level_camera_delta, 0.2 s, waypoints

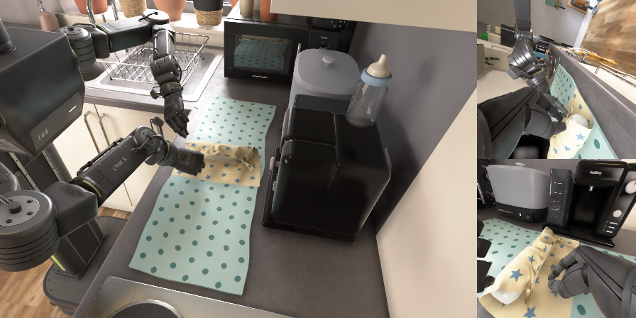R -104 583 593, 9 84 54, 98 1 -19, 0, tips 13 34 103, 17 42 105, 5 36 59, -8 34 53, -18 33 48. L -146 537 671, 51 83 -23, 15 18 97, 0, tips 13 -32 105, 14 -47 106, 5 -37 62, -8 -34 56, -18 -33 50. Camera 615, 2 69 72, 100 -3 0

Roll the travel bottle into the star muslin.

R498510500499500501501t500497502i496505501m500500503r500500502l500500501 L480510500498502487501t500500500i500500500m500500501r499500500l501500500
